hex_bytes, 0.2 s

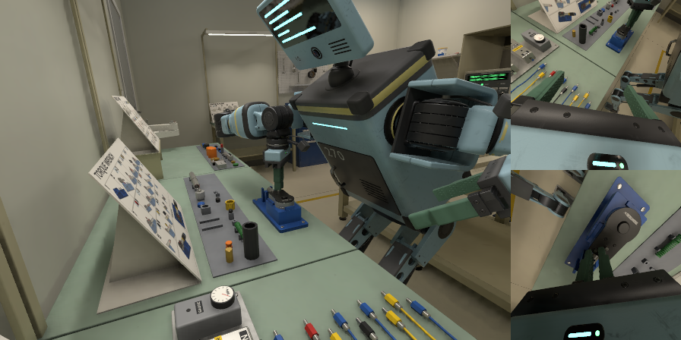R 58 281 762, -1 100 1, -38 0 -92, 11. L 253 173 352, -57 58 59, 72 0 69, 110. Base. Camera 368, -2 28 96, 100 6 0

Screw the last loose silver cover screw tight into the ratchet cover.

80080081C800800800E68800800800800800800000800800800
